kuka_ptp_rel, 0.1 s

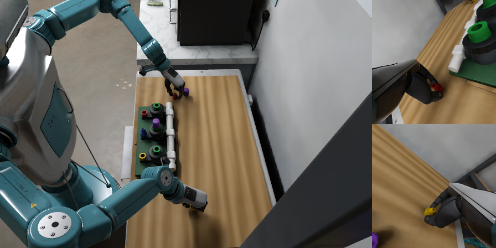R joints 106 47 -119 97 -131 55 -95, 600 -286 38, 3 -1 -100, 97 -25 3, 13, tips 15 26 125, 15 64 126, 7 44 66. L joints 108 50 -122 103 64 -30 40, 556 211 36, 3 -2 -100, -87 49 -4, 12, tips 15 -27 124, 16 -64 126, 7 -44 65. Torso joints 278. Base. Camera 526 -589 900, 6 60 -80, 100 -6 3

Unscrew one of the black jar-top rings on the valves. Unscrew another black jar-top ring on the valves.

R: PTP_REL {A1 1.27, A2 0.40, A3 0.39, A4 0.59, A5 1.36, A6 0.85, A7 -1.11}
R: GRIP(26.0)
R: SET_thumb({thumb_x 0.0, thumb_y -5.9, thumb_z 0.0})
R: SET_index({index_x 0.1, index_y 5.7, index_z 0.0})
L: PTP_REL {A1 0.88, A2 0.28, A3 0.14, A4 0.42, A5 1.16, A6 -0.61, A7 -0.77}
L: GRIP(26.8)
L: SET_thumb({thumb_x 0.0, thumb_y 5.6, thumb_z 0.0})
L: SET_index({index_x -1.0, index_y -5.9, index_z -1.0})
L: SET_middle({middle_x 0.0, middle_y -1.0, middle_z 2.0})
